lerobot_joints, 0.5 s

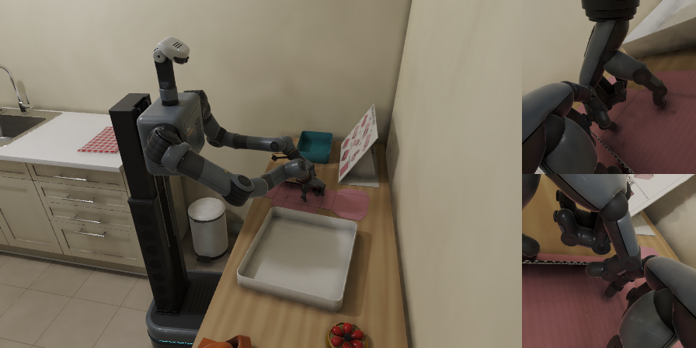R joints 57 16 -78 73 32 -48 52, 603 119 866, -1 1 -100, 85 52 0, 45, tips 17 5 120, 27 89 122, 6 44 75, -13 40 67. L joints 4 34 -16 107 50 -46 -20, 572 193 890, 24 -18 -95, -75 59 -30, 27, tips 16 -17 107, 27 -77 109, 6 -44 75, -13 -40 67. Torso joints 732. Base. Camera 549 -1271 1851, -11 84 -53, 99 12 -3
{"right_j1.pos": 57.5, "right_j2.pos": 16.5, "right_j3.pos": -77.9, "right_j4.pos": 73.2, "right_j5.pos": 32.5, "right_j6.pos": -48.0, "right_j7.pos": 52.2, "right_grip.pos": 47, "right_thumb_x.pos": 17.3, "right_thumb_y.pos": 5.1, "right_thumb_z.pos": 120.5, "right_index_x.pos": 27.5, "right_index_y.pos": 88.7, "right_index_z.pos": 121.9, "right_middle_x.pos": 5.6, "right_middle_y.pos": 43.8, "right_middle_z.pos": 75.0, "right_ring_x.pos": -13.1, "right_ring_y.pos": 40.1, "right_ring_z.pos": 67.2, "left_j1.pos": 3.6, "left_j2.pos": 33.6, "left_j3.pos": -16.3, "left_j4.pos": 107.0, "left_j5.pos": 49.7, "left_j6.pos": -46.3, "left_j7.pos": -19.8, "left_grip.pos": 28, "left_thumb_x.pos": 16.4, "left_thumb_y.pos": -16.8, "left_thumb_z.pos": 107.1, "left_index_x.pos": 26.7, "left_index_y.pos": -77.1, "left_index_z.pos": 108.8, "left_middle_x.pos": 5.6, "left_middle_y.pos": -43.8, "left_middle_z.pos": 75.0, "left_ring_x.pos": -13.1, "left_ring_y.pos": -40.2, "left_ring_z.pos": 66.9, "t1.pos": 732.2, "forward.pos": 0.0, "left.pos": 0.0, "turn_left.pos": 0.0}

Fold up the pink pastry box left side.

{"right_j1.pos": 56.5, "right_j2.pos": 15.2, "right_j3.pos": -78.8, "right_j4.pos": 70.3, "right_j5.pos": 31.3, "right_j6.pos": -46.2, "right_j7.pos": 52.8, "right_grip.pos": 30, "right_thumb_x.pos": 21.0, "right_thumb_y.pos": 8.1, "right_thumb_z.pos": 119.9, "right_index_x.pos": 26.5, "right_index_y.pos": 82.5, "right_index_z.pos": 121.7, "right_middle_x.pos": 5.6, "right_middle_y.pos": 43.8, "right_middle_z.pos": 75.6, "right_ring_x.pos": -13.1, "right_ring_y.pos": 40.1, "right_ring_z.pos": 67.5, "left_j1.pos": 8.2, "left_j2.pos": 31.4, "left_j3.pos": -21.1, "left_j4.pos": 103.1, "left_j5.pos": 42.1, "left_j6.pos": -52.8, "left_j7.pos": -13.2, "left_grip.pos": 29, "left_thumb_x.pos": 20.5, "left_thumb_y.pos": -15.8, "left_thumb_z.pos": 108.0, "left_index_x.pos": 26.5, "left_index_y.pos": -77.2, "left_index_z.pos": 109.3, "left_middle_x.pos": 5.6, "left_middle_y.pos": -43.8, "left_middle_z.pos": 75.6, "left_ring_x.pos": -13.1, "left_ring_y.pos": -40.3, "left_ring_z.pos": 67.6, "t1.pos": 730.9, "forward.pos": -0.1, "left.pos": 0.0, "turn_left.pos": 0.1}
